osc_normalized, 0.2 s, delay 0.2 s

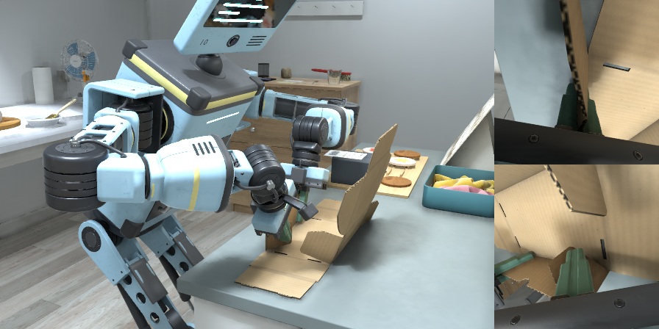R 440 -221 36, 1 57 -82, -2 -82 -57, 0. L 409 -67 18, 0 -34 -94, 100 -2 0, 3. Base. Camera 780 -1100 447, -42 87 -27, 90 44 1

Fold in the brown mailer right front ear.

[0.011, -0.102, -0.004, 0.000, 0.000, 0.000, 1.00, 0.000, 0.000, 0.000, 0.000, 0.000, 0.000, 0.99, 0.000, 0.000, 0.000]
